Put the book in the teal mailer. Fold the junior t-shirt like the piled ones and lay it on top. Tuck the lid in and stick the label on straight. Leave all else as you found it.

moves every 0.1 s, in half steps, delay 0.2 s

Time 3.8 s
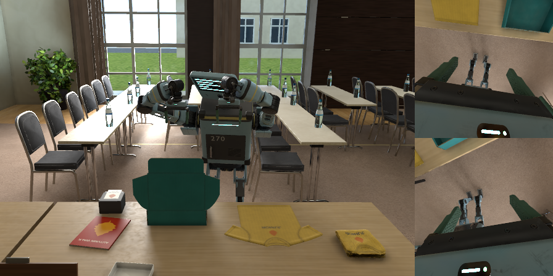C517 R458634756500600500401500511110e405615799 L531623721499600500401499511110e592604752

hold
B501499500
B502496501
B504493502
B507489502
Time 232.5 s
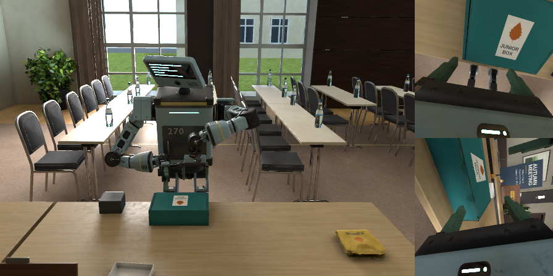C517 R445706706518524405504403476096e358690762 L489692687500600500400500499110e559613706

R433474506492480499500 L553474506500500500500e553484529
R433476509493482497500 L555476505e551486530
R435474509495482496500 L554476503e549490531
R449480507496484498500 L542480504e539492526
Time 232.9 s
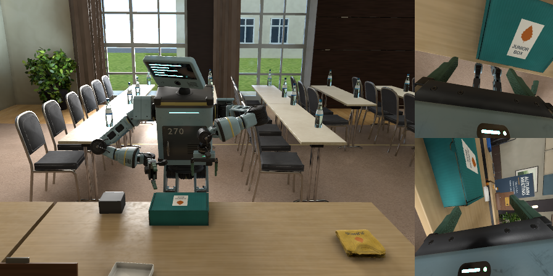C517 R430701707532518407506402483110e338671766 L500686688500600500400500499110e571610711

R465486506497490500500 L530488503e526494519
R480494502 L516494501500498500500e513496511
R493498500500498500500
hold
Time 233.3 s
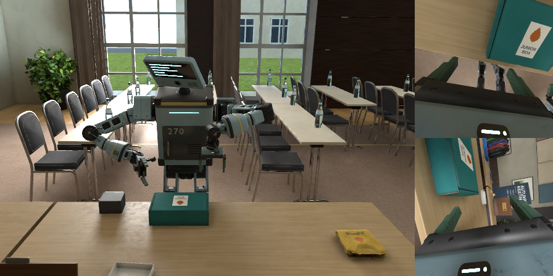C517 R419697709542514411506401487110e327653770 L510682689500600500400500499110e579609717

L500502500
hold
hold
hold
